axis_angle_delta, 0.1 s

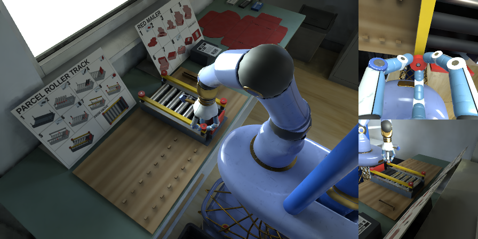R 326 26 120, 0 0 -100, -35 -94 0, 22, tips 0 -18 145, 17 8 145, -16 11 146. Base. Camera 78 549 900, 35 -50 -79, -82 -57 0

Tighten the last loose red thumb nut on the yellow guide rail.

position: -0.1 0.0 0.0; rotation: 0.00 0.00 1.00 2.7; gripper: 1.0; thumb: 0.0 -0.1 0.0; index: 0.1 0.0 0.0
